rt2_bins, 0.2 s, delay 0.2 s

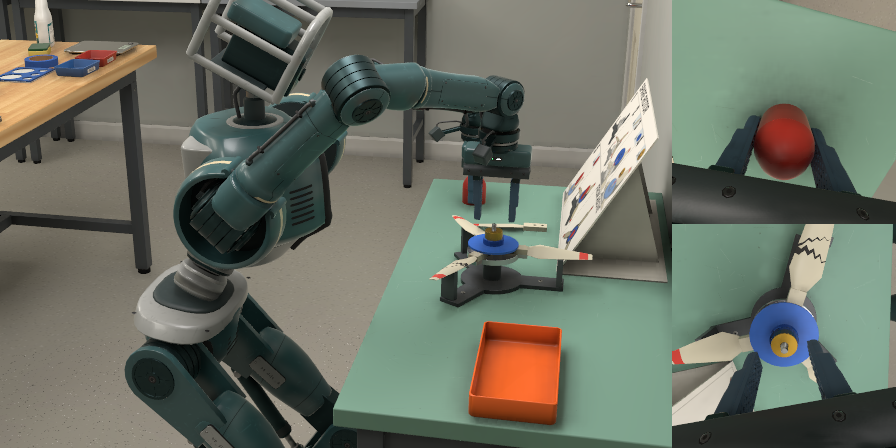R 461 -6 131, -1 1 -100, -100 -1 1, 48. L 381 388 20, 1 -1 -100, -1 100 -1, 49. Base. Camera 613 -1713 791, -23 90 -37, 97 24 -1

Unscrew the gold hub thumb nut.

0 127 129 119 127 128 94 144 128 128 128 128 128 128 163 128 128 128
